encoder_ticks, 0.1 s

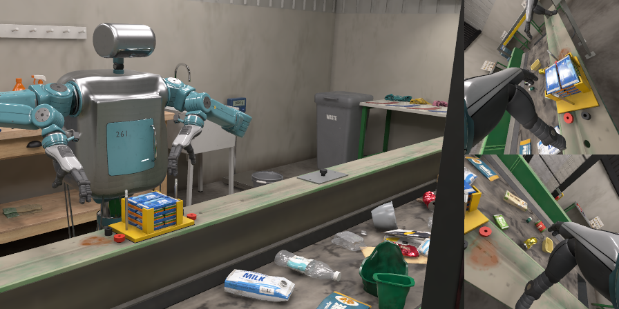R joints 71 90 -67 126 -119 62 -139, 432 -406 152, 1 -9 -100, 100 0 1, 96, tips 15 -36 106, 22 130 107, 4 130 108. L joints 75 22 -65 110 64 -76 12, 440 -21 168, 8 2 -100, -39 92 -1, 96, tips 15 26 115, 21 -120 115, 4 -120 116. Torso joints 354. Base. Camera 1644 -1040 593, -68 70 -23, 71 70 3
2858,3071,1280,3477,692,2751,471,96,15,-36,106,22,130,107,4,130,108,2898,2299,1311,3298,2775,1181,2181,96,15,26,115,21,-120,115,4,-120,116,354,0,0,2048

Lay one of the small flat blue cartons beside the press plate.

2857,3072,1280,3477,693,2749,471,96,16,-37,106,22,130,107,4,130,108,2923,2169,1292,3138,2841,1218,2011,96,15,27,115,21,-120,115,4,-121,117,354,0,0,2048
